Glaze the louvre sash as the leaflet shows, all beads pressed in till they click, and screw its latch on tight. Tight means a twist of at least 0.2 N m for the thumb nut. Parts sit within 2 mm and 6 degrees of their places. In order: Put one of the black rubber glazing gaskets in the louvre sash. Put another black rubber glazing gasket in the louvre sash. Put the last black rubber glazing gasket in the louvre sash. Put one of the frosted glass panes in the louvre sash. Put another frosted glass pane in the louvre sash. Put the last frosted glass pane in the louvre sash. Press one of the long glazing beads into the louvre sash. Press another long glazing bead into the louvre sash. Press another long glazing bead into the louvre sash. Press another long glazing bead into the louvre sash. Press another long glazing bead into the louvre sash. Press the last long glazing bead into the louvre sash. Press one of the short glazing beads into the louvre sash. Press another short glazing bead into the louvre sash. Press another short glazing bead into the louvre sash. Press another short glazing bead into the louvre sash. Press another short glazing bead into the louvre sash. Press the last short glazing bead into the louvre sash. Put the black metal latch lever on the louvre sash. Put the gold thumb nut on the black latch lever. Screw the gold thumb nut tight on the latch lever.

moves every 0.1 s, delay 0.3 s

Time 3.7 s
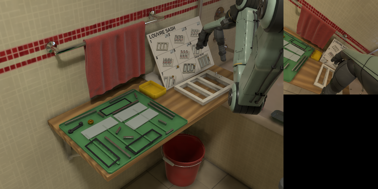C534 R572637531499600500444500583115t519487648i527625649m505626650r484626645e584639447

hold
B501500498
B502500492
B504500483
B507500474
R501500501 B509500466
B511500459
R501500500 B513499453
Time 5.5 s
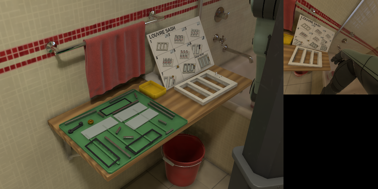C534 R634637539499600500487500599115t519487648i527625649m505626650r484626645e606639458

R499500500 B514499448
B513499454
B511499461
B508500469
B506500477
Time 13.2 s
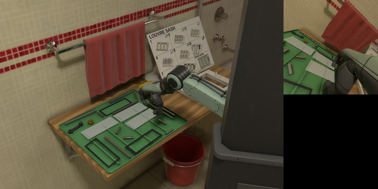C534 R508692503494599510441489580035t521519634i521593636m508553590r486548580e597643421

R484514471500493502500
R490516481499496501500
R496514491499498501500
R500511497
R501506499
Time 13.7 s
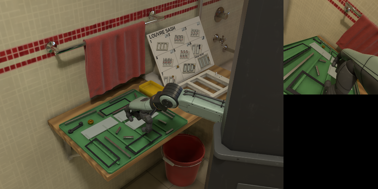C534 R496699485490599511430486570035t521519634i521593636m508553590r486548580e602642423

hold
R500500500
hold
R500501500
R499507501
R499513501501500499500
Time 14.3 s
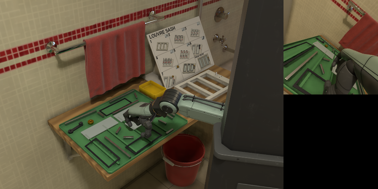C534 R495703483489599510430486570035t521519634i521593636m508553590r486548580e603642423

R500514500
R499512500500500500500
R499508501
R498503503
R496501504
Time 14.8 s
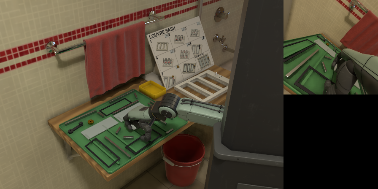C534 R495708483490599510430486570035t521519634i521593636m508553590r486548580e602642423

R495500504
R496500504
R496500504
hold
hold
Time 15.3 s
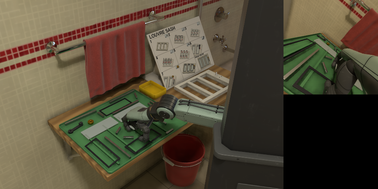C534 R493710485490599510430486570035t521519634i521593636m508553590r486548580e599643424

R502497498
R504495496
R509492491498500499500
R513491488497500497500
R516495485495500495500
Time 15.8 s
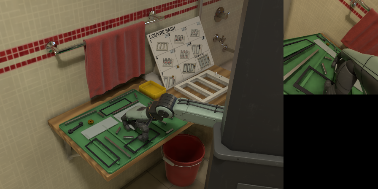C534 R493709485490599510430486570035t520519634i521593636m508553590r486548580e598643425

R517500485494500493500
R512505488495500494500
R507509493496500497500
R503510497
R501509499
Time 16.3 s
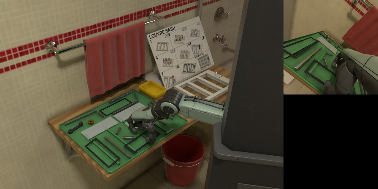C534 R501707478498600503429497570035t520519634i521593636m508553590r486548580e604642423

R500505500
hold
hold
Rt502503495
Rt502504495
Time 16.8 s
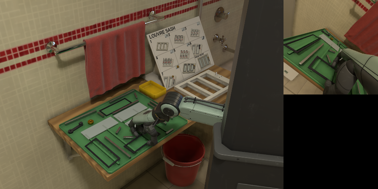C534 R502710477499600500429500571034t520520634i521594636m508553590r486548580e604642423

Rt501504496
Rt500500501i500499500
Rt499500502i500495499m500500499r500500499
Rt500502501i501493499m500499496r500500496
hold
Rt500503500m500500496r500500496
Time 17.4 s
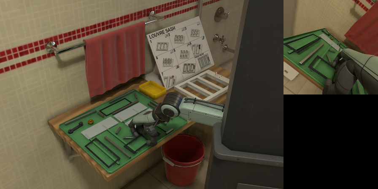C534 R502711477499600500429499571032t522523630i521595636m508553590r486548580e604642422

R501500500m500500496r500500497
R501498499m500500496r500500497
R500495499i500496499m500500496r500501497
R499491500
R499484501t500504499i500498500m500501497r500501497
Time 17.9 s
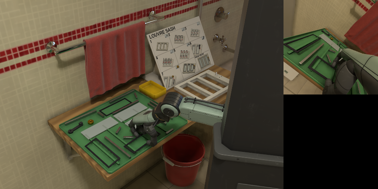C534 R502710477499600500429499571031t522522631i521592635m508552584r486549575e604642422

R500475502
R508475510501504499500
R520482523501510499500
R529490534501514500500
R532494540501516500500
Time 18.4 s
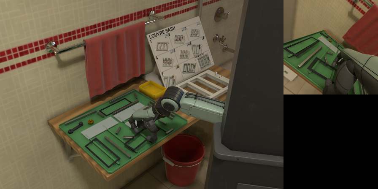C534 R502703477499600500429499571030t521523631i521592636m508553579r486550570e604642422

R533498541501516499500
R532499540502517499500
R532499540502517499500
R533499540502517499500
R534499541502517498500
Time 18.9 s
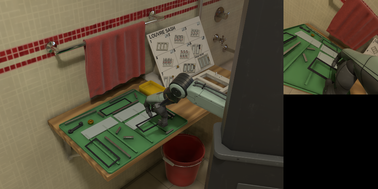C534 R517697494500600501448499586030t521523631i521592636m508553579r486550570e603641417

R533499541502517498500
R533499540502517498500
R534499540502516498500
R534500540502516498500
R534499540502517498500
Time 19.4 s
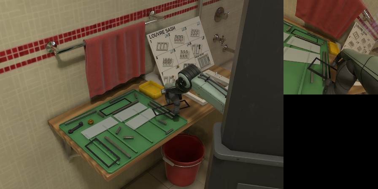C534 R535697516501600503478498597030t521523631i521592636m508553579r486550570e596642417

R534498540502517498500
R535499541502517498500
R535499542502517498500
R534498542502517498500
R534498541501517498500
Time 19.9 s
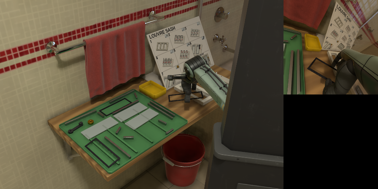C534 R552696535504600504506496600030t521523631i521592636m508553579r486550570e588644427

R534500541501517498500
R533500540501516498500
R533498540501516497500
R533498540501517497500
R532499540501517498500
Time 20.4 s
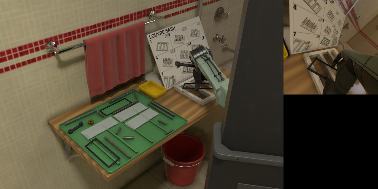C534 R573696560507600503539494592030t521523631i521592636m508553579r486550570e582643446

R531500540501516498500
R529499538501515498500
R524502531501512498500
R517509521501509499500
R510513512501505499500
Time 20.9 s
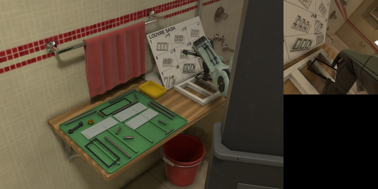C534 R591696581510599501565493575030t521523631i521592636m508553579r486550570e580636470

R503511505
R499507501
R498504500500500500500
hold
hold
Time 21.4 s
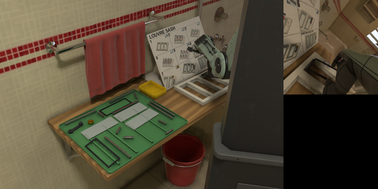C534 R599700591512599500575491565030t521523631i521592636m508553579r486550570e580628485

hold
R500501500506500498500
R500502500510500496500
R500504499
R499505499501500498500
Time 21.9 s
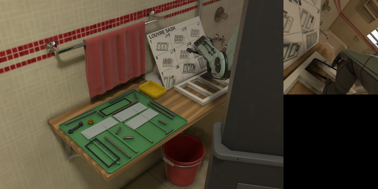C534 R598701591512599501575490565030t521523631i521592636m508553579r486550570e580628485

R498504500
R497502499499500499500
R498502500497501501500
R499503501495502504500
R500504503495501504500
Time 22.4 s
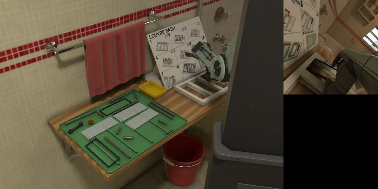C534 R598703591517598508575482564030t521523631i521592636m508553579r486550570e579630482

R500504503496501503500
hold
R500500500500500500500
hold
hold
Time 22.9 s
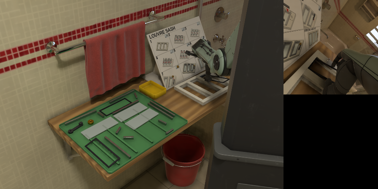C534 R597705592512599500577491563030t521523631i521592636m508553579r486550570e579626487

Rt501502499i500498499r500501499
Rt500501500i500499500r500501500
R500498500t500500501i500500501r500499500
R499488498500499501500t500499502i500501502r500499501
R499479495500497503500t499499502
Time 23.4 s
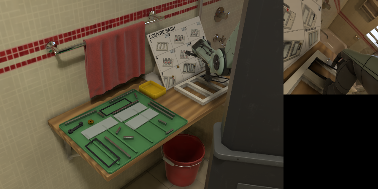C534 R597705592512599500577490564030t521523631i521592636m508553579r486551569e579626487

R499479488500493506500t499498502i500501500m500499504r500499504
R499485481499491508500t500497502m500500507r500499506
R499491483499492507500t500497502m500500507r500499507
R499495490500494505500m500500506r500500505
R499498496i500501500m500500504r500500503
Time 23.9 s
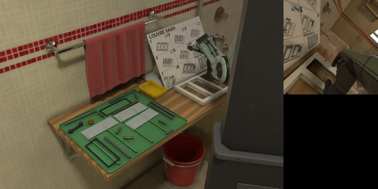C534 R596697588506600501572495569032t521521634i521593637m508552581r486549572e581631480

Rr500500502
R500500500m500500501
hold
hold
hold
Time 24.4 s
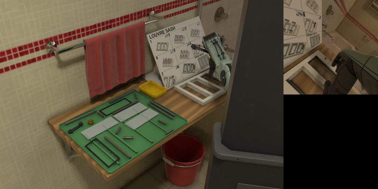C534 R596695584500600501567499574035t521519635i521594637m508552589r486548579e584635473

R488500493
R475499485
R464500478501501499500
R458500474
R455501473500501499500
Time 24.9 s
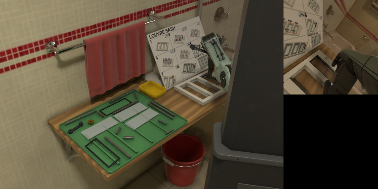C534 R592695582500600501567499574035t521519635i521594637m508552589r486548580e583635472

R454502474500501499500
R454503473
R455503472500500499500
R455501472
R455501472500501500500
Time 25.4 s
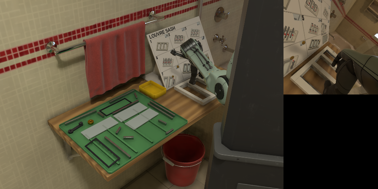C534 R571695570502600503569496572035t521519635i521594637m508552589r486548580e577639461

R457502471501501500500
R457502470
R458502468500501499500
R459502465
R462502462
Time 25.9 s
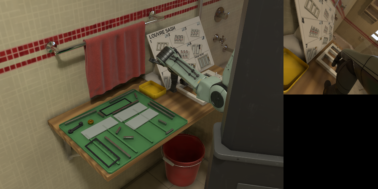C534 R544696553504600506570493571035t521519635i521594637m508552589r486548580e572640454

R464501459500500500500
R466499457500501500500
R468499457
R467499458499500499500
R465500459500501499500
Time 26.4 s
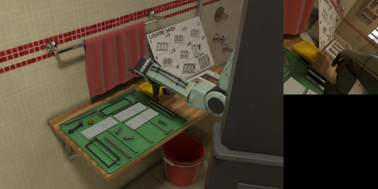C534 R523697532506600507570491570035t521519635i521594637m508552589r486548580e567640448

R465501459
R465501458499501499500
R466502457
R467502457
R467501458500500500500
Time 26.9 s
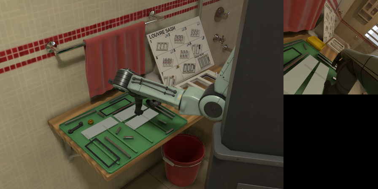C534 R507696511507599509571489569035t521519635i521594637m508552589r486548580e561640444

R466500459500501499500
R466501459
R466501460499501499500
R468500462
R471501466
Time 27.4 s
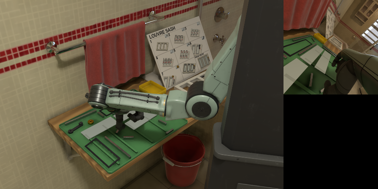C534 R487697486509599510572486568035t521519635i521594637m508552589r486548580e548636440

R479507475500500500500
R488514484
R495514493
R498511498
R500506500
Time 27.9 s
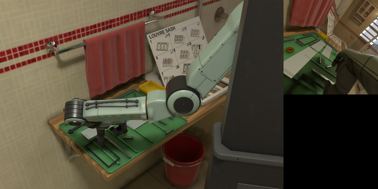C534 R472700469511599511572484567035t521519635i521594637m508552589r486548580e531628434

hold
hold
R498504501499501500500
R497508502
R498509501499500500500
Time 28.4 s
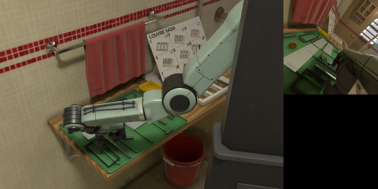C534 R471704468510599511572485567035t521519635i521594637m508552589r486548580e528626434

R500508500
R501505500
R501502501
R502501502
R503501502
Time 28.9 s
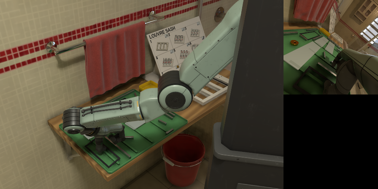C534 R471708468511599509573486567035t521519635i521594637m508552589r486548580e525624434

R503502502
R503502502
R503502502
R503502502t500499500
hold
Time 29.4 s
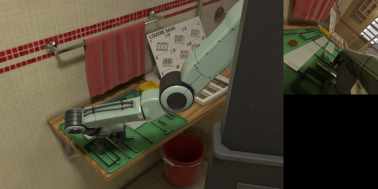C534 R472708469510599509573486567035t520519635i521594637m508552589r486548580e526624435

hold
R499499499
R496496497
R491492492499500501500
R487490487497500503500
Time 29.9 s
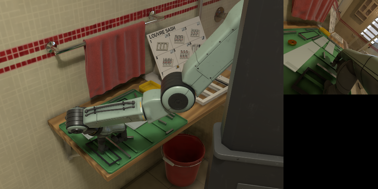C534 R472709470510599509573486567036t520519635i521594637m508552589r486548580e527625435

R484494485496500504500
R483499485496500505500
R487501488496500504500
R492501492497500503500
R496501497
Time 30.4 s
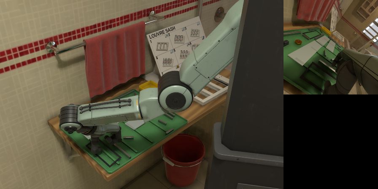C534 R467706464506600506573492567036t520518635i521594637m508552589r486548580e525623434

hold
hold
hold
hold
R500502499t500502500i500499500
R500505498t500505499i500496499m500500498r500500498
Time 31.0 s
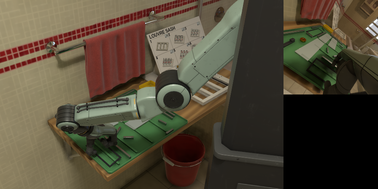C534 R462706461502600502574497568036t520518635i521594637m508552589r486548580e523622433

R500506498t500501500i500499500m500500501r500500501
R500505499t500502500i500498500m500500499r500500499
R500504500t500503499i500497499m500500496r500500496
R500503501m500500496r500500496
R500503501m500500496r500500496
R501503501m500500496r500500497
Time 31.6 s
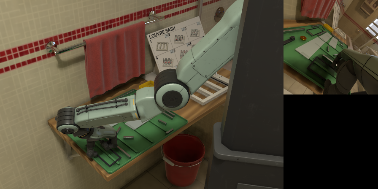C534 R462708460502600502574497568032t520521635i521592637m508552589r486548579e522621433

R502504501t501502499r500500497
R502505501i500498499m500500496r500501497
hold
Ri500499500m500501497r500501498
Rt500502500i500500501m500501499r500501499
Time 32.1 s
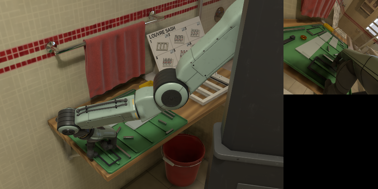C534 R462709460502600502574498568030t520522634i521590635m508552582r487548573e522621433

Rt500501500m500500501r500501500
Rt500502500m500500502r500500501
Rt500503500i500499500
Rm500500499r500500499
hold
R501502501r500501499
R501501501
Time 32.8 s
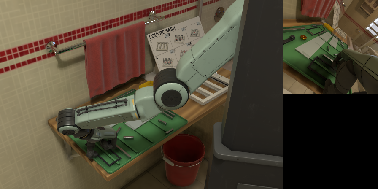C534 R462710460502600502574498568031t520521633i521590635m508553580r486550571e521621433

R501499501
R501495501
R500489501t501503499i501498499m500501499
R501478501
R504471504i500497499
R516477518500500499500r500500499
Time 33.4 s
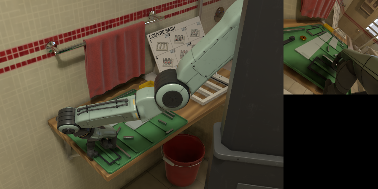C534 R463708461502600502574498568031t520522633i521591635m508553579r486551570e522622433

R528487534
R534495542
R535498544
R534500544
R534500544501500499500
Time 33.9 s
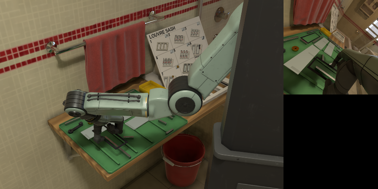C534 R471697471502600501574498568031t521522633i521591635m508554578r486551569e533629436

R533500543
R533499543
R534499544
R534498543501500499500
R533498543
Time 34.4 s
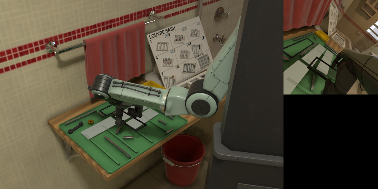C534 R489697494503600501573498568031t521522633i521591635m508554578r486551569e549636442

R533499543501501499500
R534500543
R534501543
R534501543
R533500543501500499500
